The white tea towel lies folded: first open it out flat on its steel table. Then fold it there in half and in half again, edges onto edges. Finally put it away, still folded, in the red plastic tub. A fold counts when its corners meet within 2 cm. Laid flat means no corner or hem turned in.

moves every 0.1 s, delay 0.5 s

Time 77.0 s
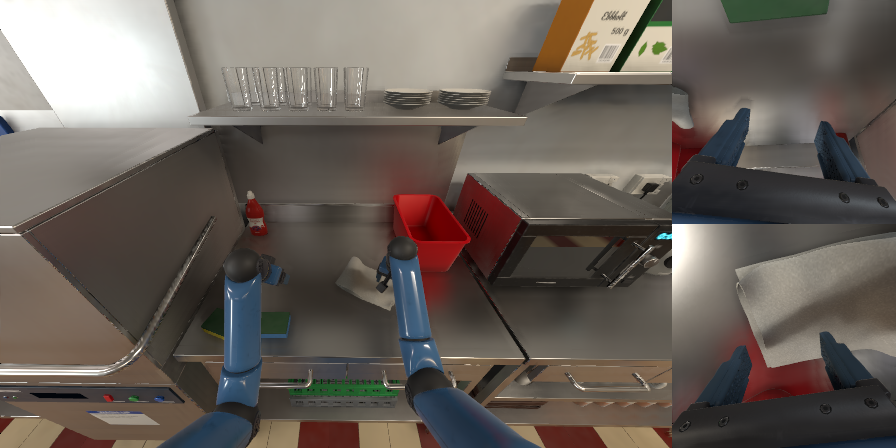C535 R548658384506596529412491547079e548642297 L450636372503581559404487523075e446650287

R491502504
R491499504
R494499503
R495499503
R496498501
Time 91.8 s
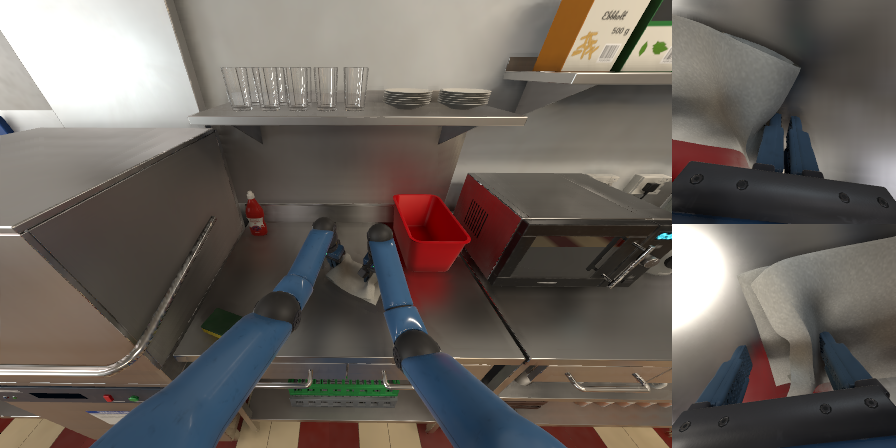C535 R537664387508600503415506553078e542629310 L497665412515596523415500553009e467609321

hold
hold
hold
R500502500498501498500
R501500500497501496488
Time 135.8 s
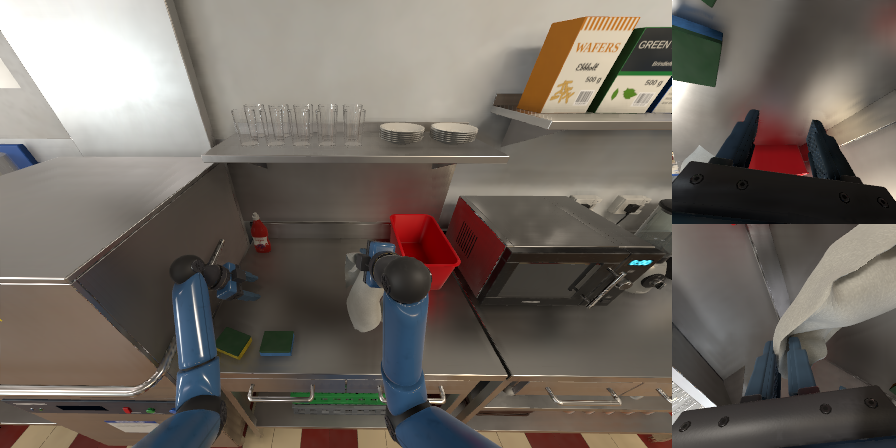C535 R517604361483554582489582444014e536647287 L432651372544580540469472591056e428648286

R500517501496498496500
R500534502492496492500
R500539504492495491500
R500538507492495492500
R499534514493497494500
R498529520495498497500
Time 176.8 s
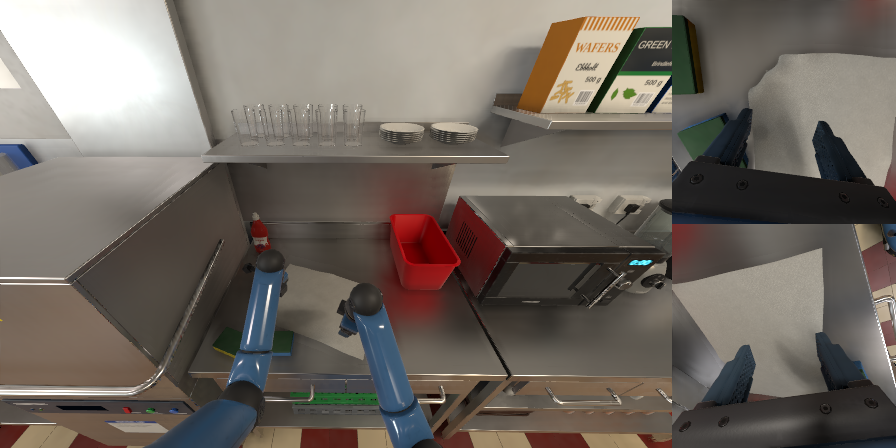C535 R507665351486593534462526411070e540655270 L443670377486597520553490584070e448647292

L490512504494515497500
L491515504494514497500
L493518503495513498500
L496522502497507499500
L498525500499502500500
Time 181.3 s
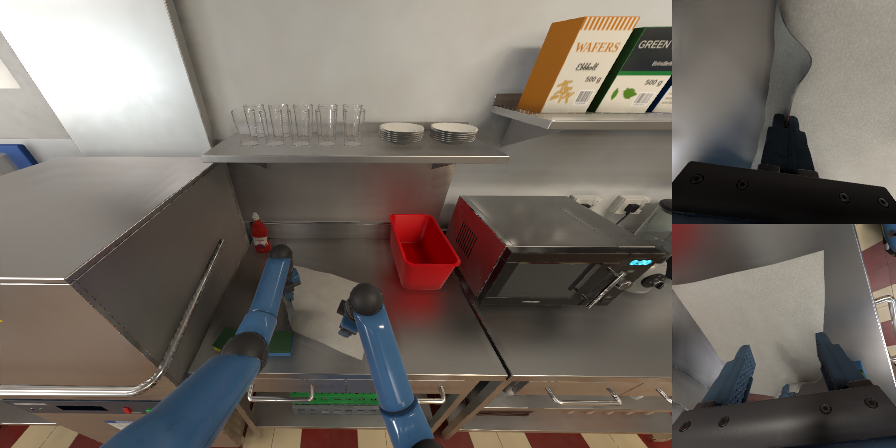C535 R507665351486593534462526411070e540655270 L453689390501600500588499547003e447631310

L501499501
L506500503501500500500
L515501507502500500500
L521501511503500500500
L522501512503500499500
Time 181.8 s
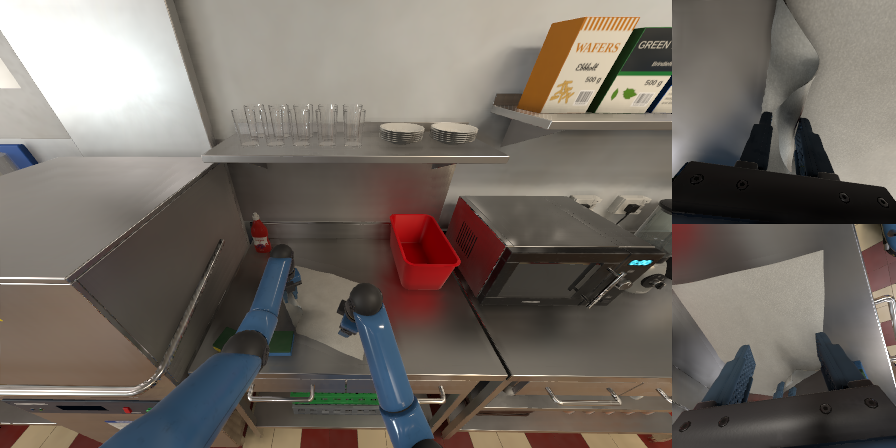C535 R507665351486593534462526411070e540655271 L453689391501600500588499547028e448630311

L522501512503500499500
L523501512503500499500
L522501512503500500500
L522501512503500500500
L515491508503500499500
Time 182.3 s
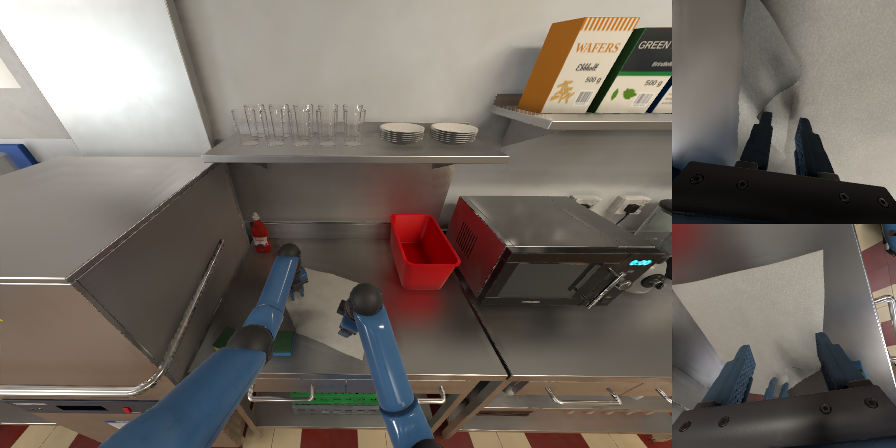C535 R507665351486593534462526411070e540655271 L460690395501600503588497547028e451627313

L503473501
L488465493498500501537
L476466487492500502500
L477476488491500502500
L488489494
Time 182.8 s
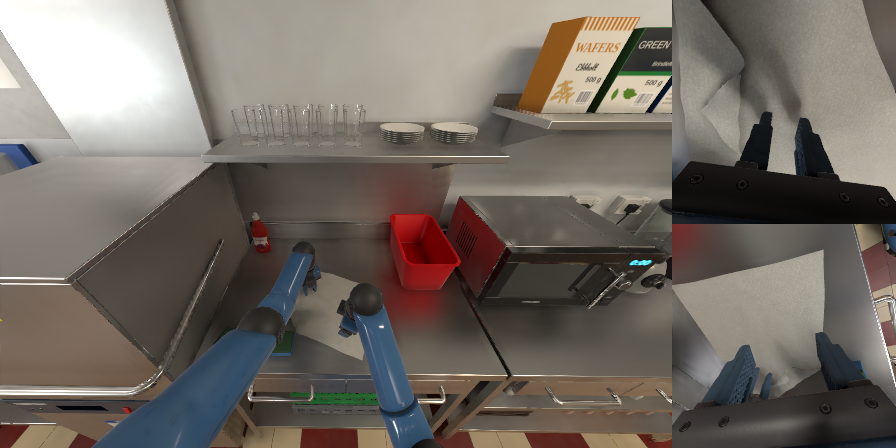C535 R507665351486593534462526411070e540655270 L472690401502600508588494547028e457619318

L497498498
hold
hold
hold
hold
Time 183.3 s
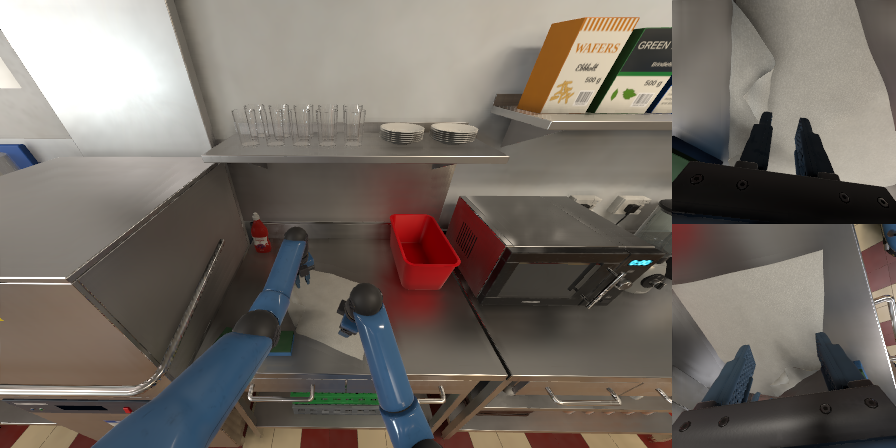C535 R507665351486593534462526411070e540655271 L465675397500600501588499547034e455620318

hold
hold
L493510496500498500490
L486520493500497500480
L483524492500498500500
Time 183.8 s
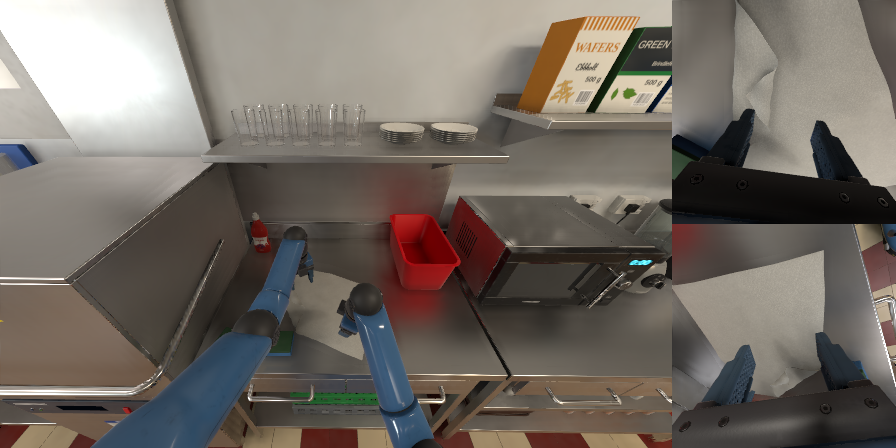C535 R507665351486593534462526411070e540655271 L465675397500600500588500547065e454620318

L483523492500498500474
L486522492500498500500
L489520494500498500500
L494516497
L499513499
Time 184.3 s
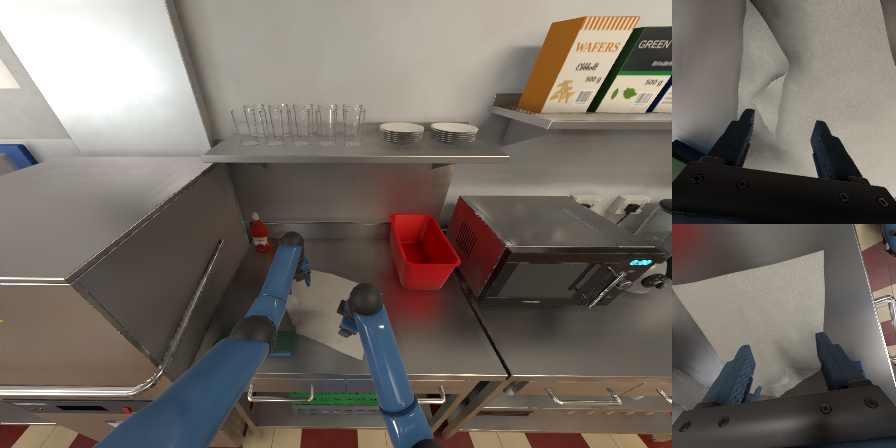C535 R507665351486593534462526411070e540655270 L461681395500600500587500549058e452623316

L500507500
L500501500500500500490
L502499501
L504500502500500500490
L505500503
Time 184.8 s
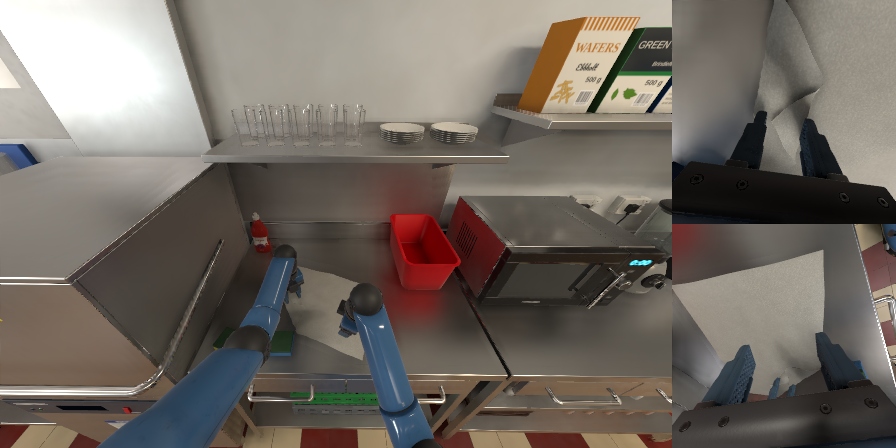C535 R507665351486593534462526411070e540655270 L455692392500600500586500552039e449628313

L505499503500500500490
L504499502500500500490
L503499502500500500490
L503500502500500500490
L503500501500500500492
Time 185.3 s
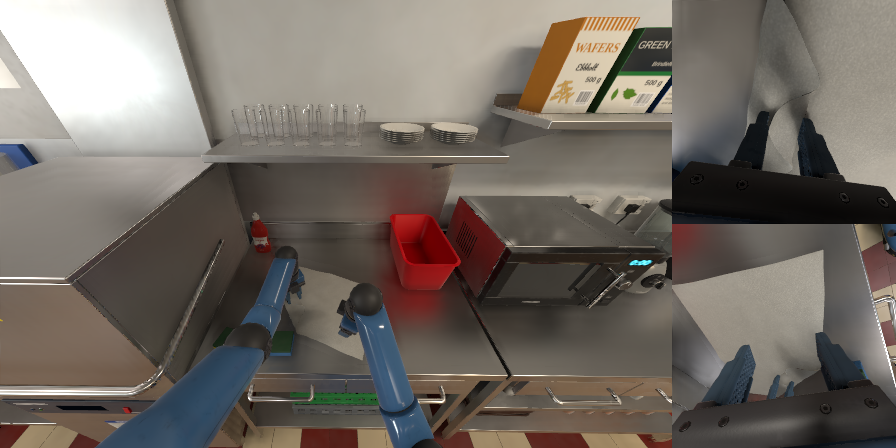C535 R507665351486593534462526411070e540655271 L456693393500600500586500552029e450627314

L503499501
L503499502500500500495
hold
L501500500
hold
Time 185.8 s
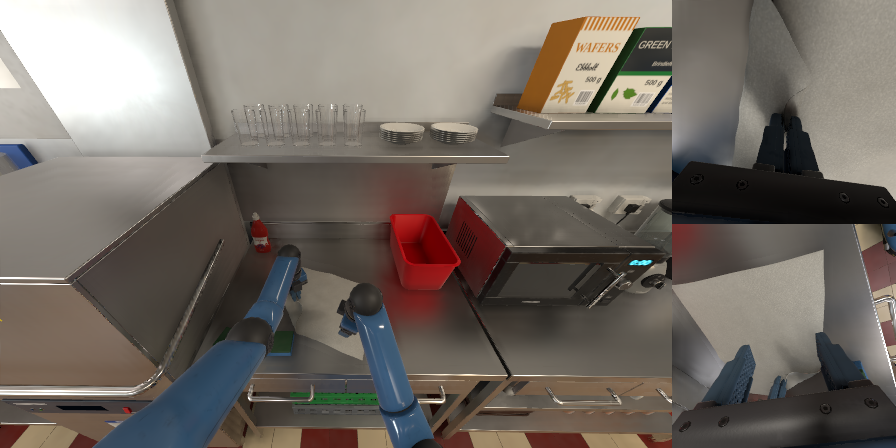C535 R507665351486593534462526411070e540655271 L458693394500600500586500552004e451624315

hold
L496487495
L491475491
L487474490500501500500
L483477489500502500500
L478481487500504500500
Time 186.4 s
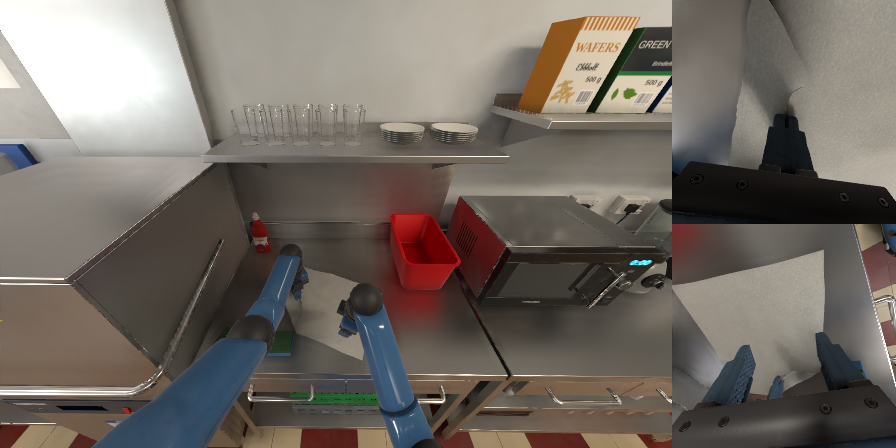C535 R507665351486593534462526411070e540655270 L459693395500600500586500552002e451623316

L475486487499505500500
L473494488499503500500
L473501488500502500500
L473507487
L474511487499500501500
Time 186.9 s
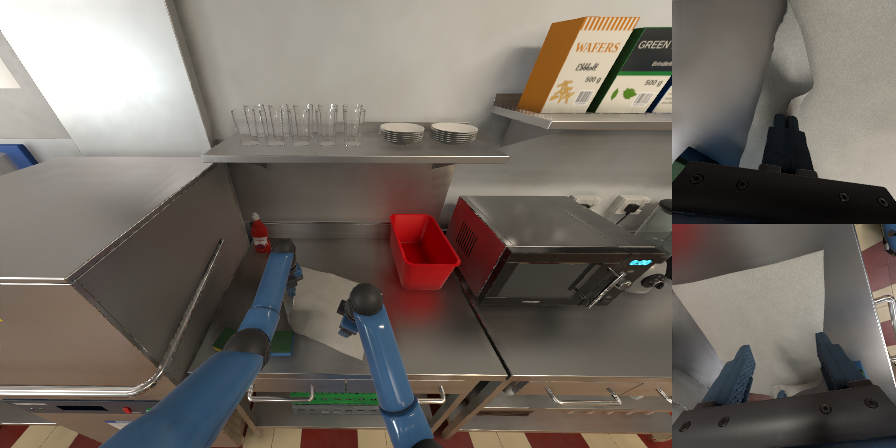C535 R507665351486593534462526411070e540655271 L454682391500600501586500550002e448630311

L478515489498500504500
L482517492497501507500
L485518493495501510500
L488517494495501511500
L493510496497501507500
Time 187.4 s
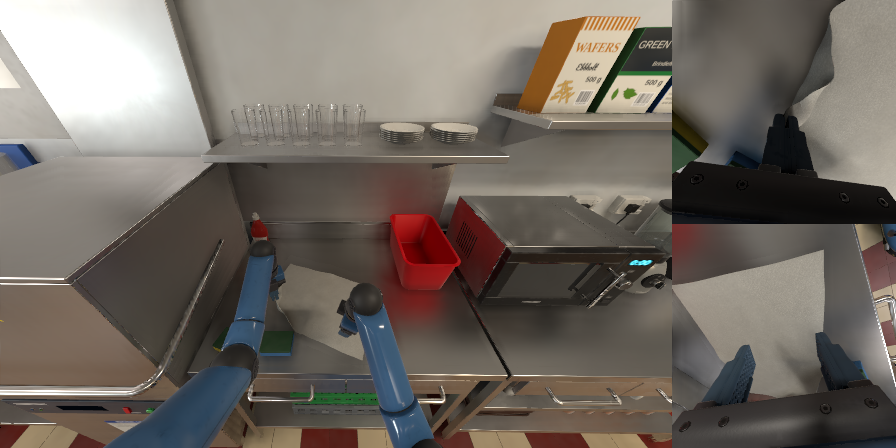C535 R507665351486593534462526411070e540655270 L439680384500600500589500546002e442636305

L498503499499501503500
hold
hold
hold
hold
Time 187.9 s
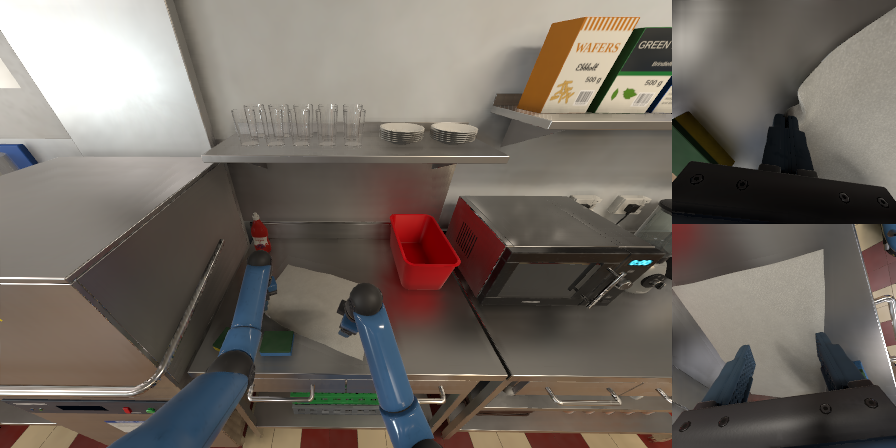C535 R507665351486593534462526411070e540655270 L429689379487599493589515544002e441638303

L495501497501500498500
L489502494502500496500
L487503493502500496500
L488502495501500496515
L493501497
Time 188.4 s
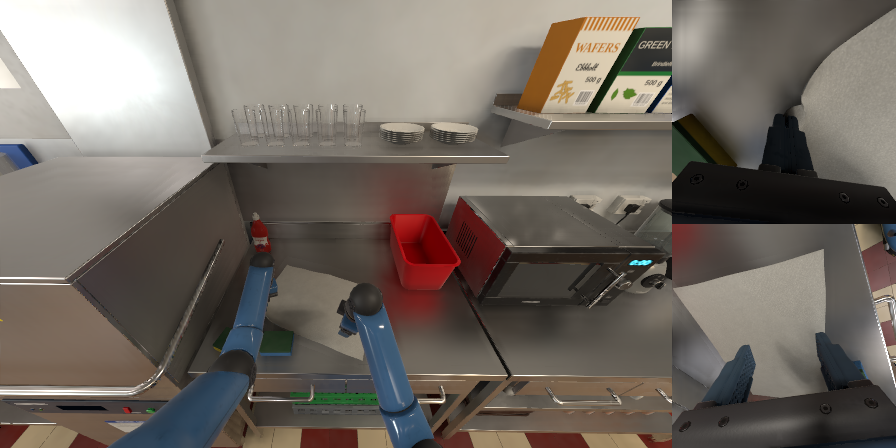C535 R507665351486593534462526411070e540655271 L429690379484598493588517543002e441638304

hold
hold
hold
hold
L500500499501500500500
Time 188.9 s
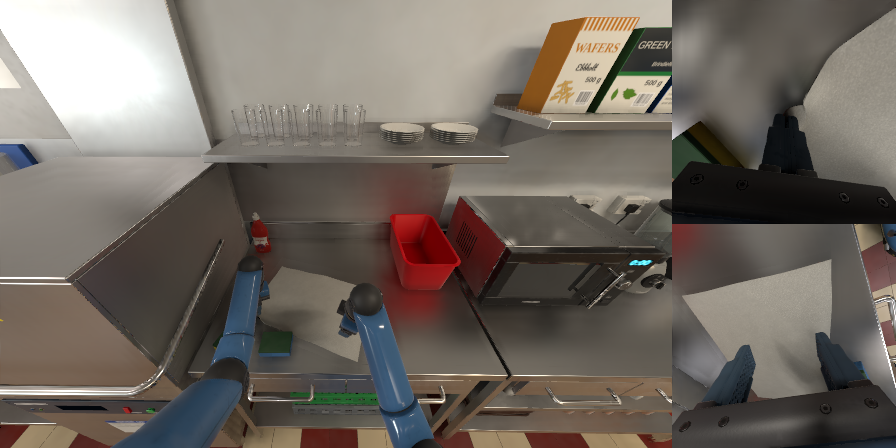C535 R507665351486593534462526411070e540655271 L423691377491599495589510544002e438640300

hold
hold
hold
hold
hold
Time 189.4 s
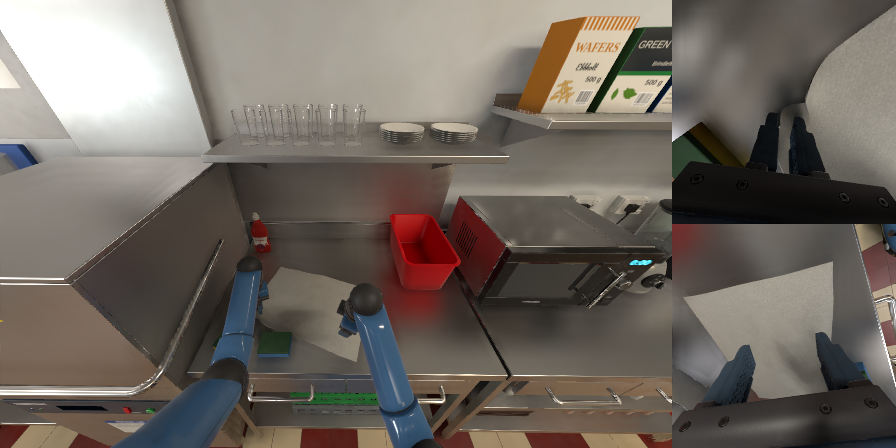C535 R507665351486593534462526411070e540655270 L423691376491599495589511544017e437640300

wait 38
L500499500500500500516
hold
hold
L500500500
hold
hold
hold
hold
